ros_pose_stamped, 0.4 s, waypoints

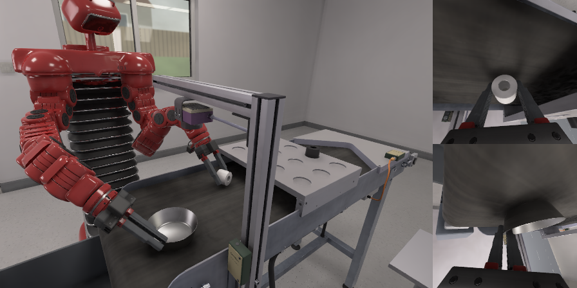R 864 -19 856, 56 59 -59, -55 79 27, 6. L 694 277 845, 58 22 -79, -36 93 0, 49. Camera 1246 -134 1235, -77 53 -35, 56 83 2
right_pose: {position: {x: 0.8643, y: -0.0194, z: 0.8558}, orientation: {x: -0.210, y: 0.866, z: 0.246, w: 0.382}}
right_gripper: {position: 0.0062}
left_pose: {position: {x: 0.6938, y: 0.2771, z: 0.8453}, orientation: {x: -0.175, y: 0.929, z: 0.060, w: 0.321}}
left_gripper: {position: 0.0488}

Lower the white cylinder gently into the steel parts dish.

right_pose: {position: {x: 0.8644, y: -0.0192, z: 0.8553}, orientation: {x: -0.209, y: 0.865, z: 0.247, w: 0.384}}
right_gripper: {position: 0.0065}
left_pose: {position: {x: 0.6940, y: 0.2779, z: 0.8611}, orientation: {x: -0.175, y: 0.929, z: 0.060, w: 0.322}}
left_gripper: {position: 0.0388}
